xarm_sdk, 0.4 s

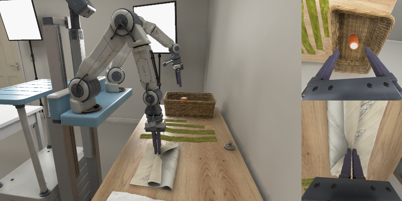R 607 -220 932, 8 0 -100, -100 2 -8, 3. L 669 399 1104, 15 4 -99, -23 97 1, 76. Camera 713 -944 1374, -18 94 -28, 98 18 -1
right.set_servo_cartesian([606.9, -220.3, 932.2, -175.5, 0.0, -90.9])
right.set_gripper_position(37)
left.set_servo_cartesian([669.4, 399.0, 1104.0, 179.7, 9.2, -166.9])
left.set_gripper_position(809)

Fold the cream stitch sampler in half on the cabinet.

right.set_servo_cartesian([565.3, -219.2, 909.0, -174.9, -0.5, -90.9])
right.set_gripper_position(0)
left.set_servo_cartesian([669.5, 399.0, 1103.9, 179.7, 9.2, -166.9])
